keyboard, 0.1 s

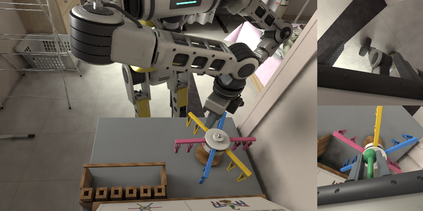R 189 428 333, 0 100 0, 62 0 79, 26. L 376 763 652, 0 100 0, -76 0 -65, 110. Base. Camera 1405, 6 74 66, 100 -7 0

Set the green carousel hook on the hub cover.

R> d7 s5 q4 x26
